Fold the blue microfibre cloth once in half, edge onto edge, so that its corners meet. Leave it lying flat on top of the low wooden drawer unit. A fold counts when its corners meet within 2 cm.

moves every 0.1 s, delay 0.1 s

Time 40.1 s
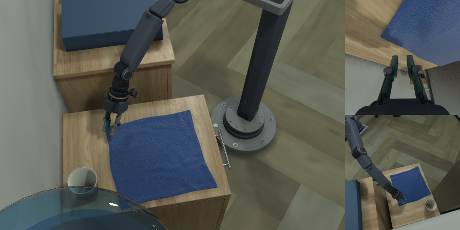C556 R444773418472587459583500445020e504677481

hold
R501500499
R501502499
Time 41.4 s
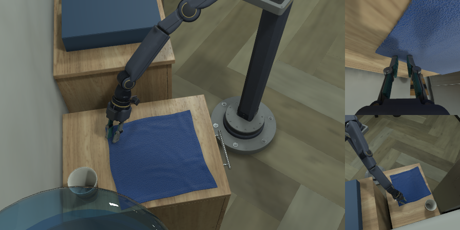C556 R445784418472587459583500444020e512692476

R503501498
R502501499
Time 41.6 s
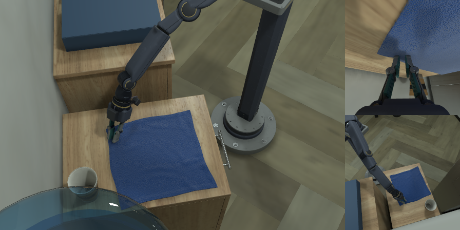C556 R446784417472587459583500444008e511692476

R502501499
R502500499
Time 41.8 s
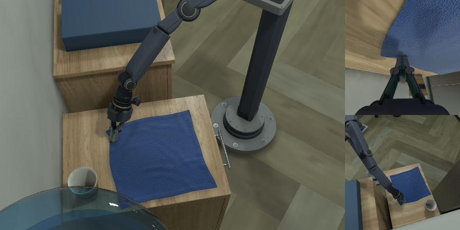C556 R446784417472587459583500444000e511691476

hold
hold
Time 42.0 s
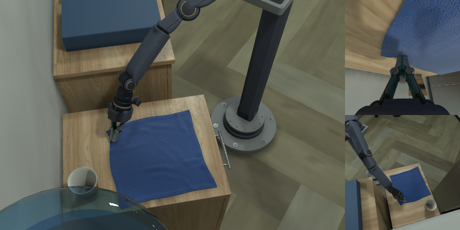C556 R446784417472587459583500444000e511691476

R501500500500500500510
R501495499500500500508
